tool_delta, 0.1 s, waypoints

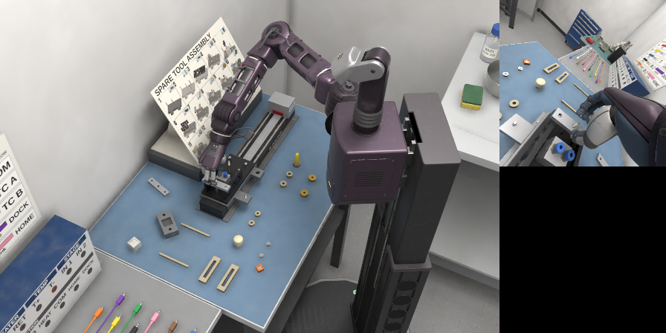R -121 1402 1181, -1 100 -2, -49 -2 -87, 24, tips 12 21 104, 20 58 105, 6 58 105, -8 34 55, -19 34 49. Base. Camera 2391, -1 75 66, 100 2 0

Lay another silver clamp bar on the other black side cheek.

R500500484501499500501t500500500i501499500m500500500r500500500l500500499 B500500500
